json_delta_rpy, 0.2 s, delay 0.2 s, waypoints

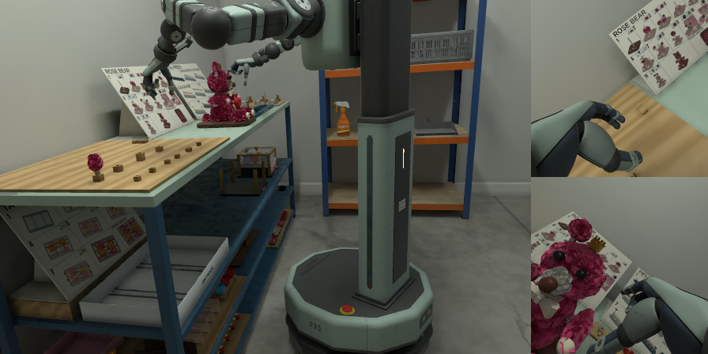R 648 -92 963, 28 41 -87, 78 43 46, 60, tips 12 -10 103, 13 89 104, 6 36 62, -8 34 55. L 416 435 958, 10 -24 -96, -88 -48 3, 46, tips 12 -10 104, 20 -69 105, 5 -69 105, -8 -34 55. Base. Camera -654 1120 1026, 66 -69 -28, -73 -68 -7

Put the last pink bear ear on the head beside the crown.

{"right": {"position": {"x": -0.2, "y": -0.5, "z": -0.1}, "rotation": {"roll": -0.5, "pitch": -0.3, "yaw": 0.6}, "grip": 0.74, "thumb": {"thumb_x": 0.0, "thumb_y": -0.2, "thumb_z": 0.2}, "index": {"index_x": 1.1, "index_y": 0.2, "index_z": 0.2}, "middle": {"middle_x": -0.4, "middle_y": -0.5, "middle_z": 0.0}, "ring": {"ring_x": 0.0, "ring_y": 0.1, "ring_z": -0.6}}, "left": {"position": {"x": -46.2, "y": 79.8, "z": -20.0}, "rotation": {"roll": -1.3, "pitch": 1.0, "yaw": 2.8}, "grip": 0.59, "thumb": {"thumb_x": 0.1, "thumb_y": -0.1, "thumb_z": 0.0}, "index": {"index_x": 0.0, "index_y": -0.1, "index_z": 0.0}, "middle": {"middle_x": -0.1, "middle_y": -0.9, "middle_z": -0.1}, "ring": {"ring_x": 0.0, "ring_y": 0.3, "ring_z": -0.6}}}
